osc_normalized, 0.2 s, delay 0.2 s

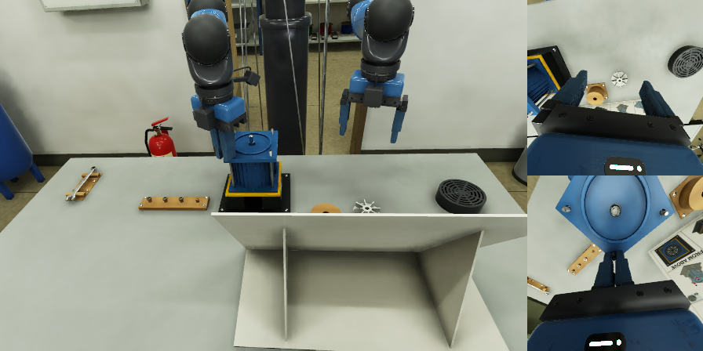R 518 -130 164, 0 0 -100, 55 83 0, 9. L 459 171 169, 0 0 -100, 34 94 0, 94. Camera 1042 -4 525, -78 -7 -63, -5 100 -6

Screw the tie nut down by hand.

[-0.006, -0.002, 0.000, 0.003, 0.001, -0.184, 0.84, 0.000, 0.000, 0.000, 0.000, 0.000, 0.000, -1.00]
